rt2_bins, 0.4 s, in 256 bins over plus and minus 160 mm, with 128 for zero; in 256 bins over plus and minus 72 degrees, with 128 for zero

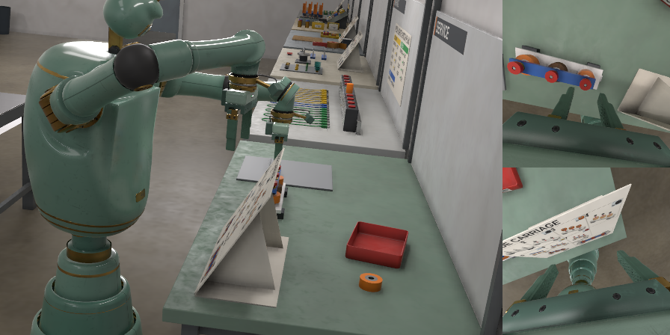R 452 -146 350, 0 0 -100, 0 -100 0, 110. L 455 321 177, 0 0 -100, 19 -98 0, 44. Base. Camera 856 -1664 769, -22 93 -30, 96 26 9

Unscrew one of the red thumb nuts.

0 128 128 128 128 128 128 0 123 131 100 128 128 51 153 128 128 128
